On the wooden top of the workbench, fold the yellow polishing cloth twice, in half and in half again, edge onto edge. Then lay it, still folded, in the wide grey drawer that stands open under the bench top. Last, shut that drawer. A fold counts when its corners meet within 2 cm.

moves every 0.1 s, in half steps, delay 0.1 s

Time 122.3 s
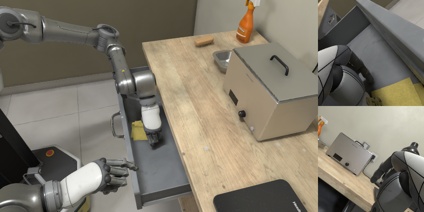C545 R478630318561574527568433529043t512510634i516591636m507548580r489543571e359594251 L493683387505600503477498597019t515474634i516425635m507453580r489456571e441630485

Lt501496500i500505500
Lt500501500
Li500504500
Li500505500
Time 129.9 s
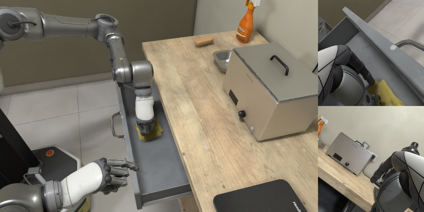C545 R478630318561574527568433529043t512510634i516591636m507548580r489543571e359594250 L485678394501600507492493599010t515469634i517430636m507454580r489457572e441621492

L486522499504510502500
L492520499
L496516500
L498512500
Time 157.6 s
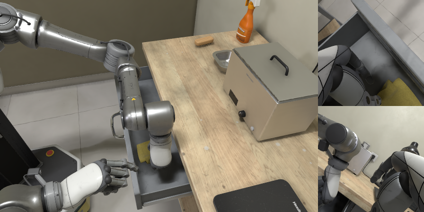C545 R478630318561574527568433529043t512510634i516591636m507548580r489543571e359594250 L497671359491586550484449585014t515471634i516428635m507453580r489457571e463618435

L485398529472492495500
L479404546474496495500
L478414558476498498500
L478420562478498498500
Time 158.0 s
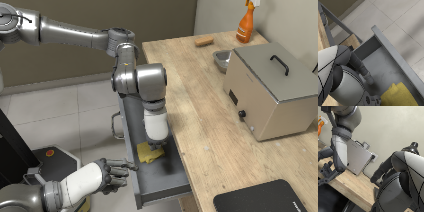C545 R478630318561574527568433529043t512510634i516591636m507548580r489543571e359594250 L494649364494595531478468592013t515471634i516428635m507453580r489457571e463613452

L480434554484500498500
L484452541488500499500
L490472521
L495490508498500502500
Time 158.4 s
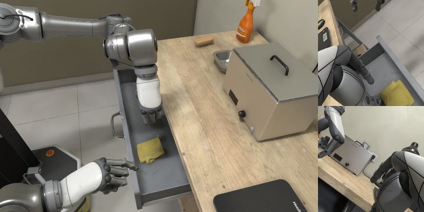C545 R478630318561574527568433529043t512510634i516591636m507548580r489543571e359594250 L490635374497598518477482596013t515471634i516428635m507453580r489457571e459609468

hold
hold
hold
hold
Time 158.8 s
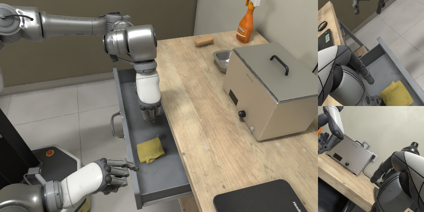C545 R478630318561574527568433529043t512510634i516591636m507548580r489543571e359594250 L490634375496599516478483596013t515471634i516428635m507453580r489457571e459608469

L488504499496494496500t499503500i500497500
L478512498491486491500t499507500i500493500
L470516497488480485500t498509500i500490500
L464520496484476482500t498510500i500489500
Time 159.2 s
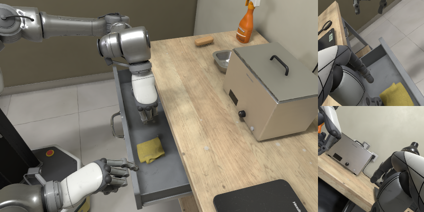C545 R478630318561574527568433529043t512510634i516591636m507548580r489543571e359594250 L487636375500599512470488595021t514475634i516423635m507453580r489457571e457610472

L462522496482474482500t498511500i500489500
L460522494482474482500t498511500i500489500
L461522492482476482500t498511500i500489500
L460524494484476482500t498511500i500490500
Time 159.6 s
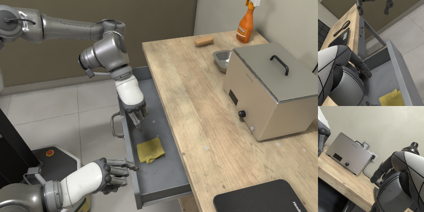C545 R478630318561574527568433529043t512510634i516591636m507548580r489543571e359594250 L480641373512599500452506587041t512489634i516409636m507453580r489457571e451619478

L460524494484474482500t498511500i500490500
L461524492482474482500t498510500i500490500
L461526492482474480500t498510499i500490499
L460526494484474480500t499509499i500491499e456578477
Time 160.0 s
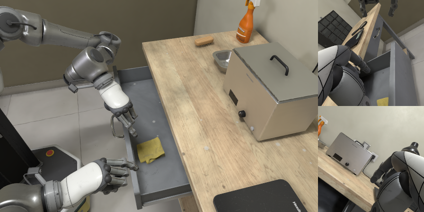C545 R478630318561574527568433529043t512510634i516591636m507548580r489543571e359594250 L472646371527596490438525574063t510503634i516395636m507453580r489457571e443635478

L461526492484474482500
L463526492484474482500
L461526492484474482500
L461526492484474482500
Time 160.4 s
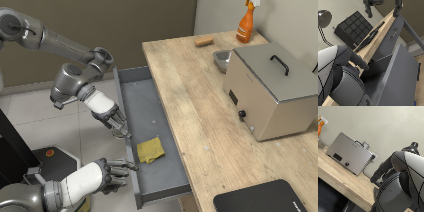C545 R478630318561574527568433529043t512510634i516591636m507548580r489543571e359594250 L465651370542589484430543557074t509510633i516388634m507453580r489457571e432652473

L465528492484474480500
L469526493484474480500
L471528493484474482500e443546472
L473530493484474482500e447538472
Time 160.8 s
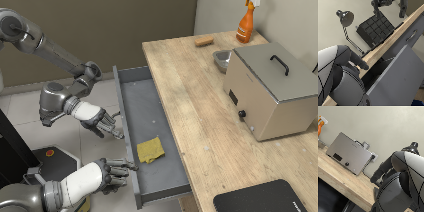C545 R478630318561574527568433529043t512510634i516591636m507548580r489543571e359594250 L458656368557580483428559535074t509510633i516388634m507453580r489457571e417666466

L477530494484474482500
L477536494484476482500
L475564493491486489500
L477592494e465510510
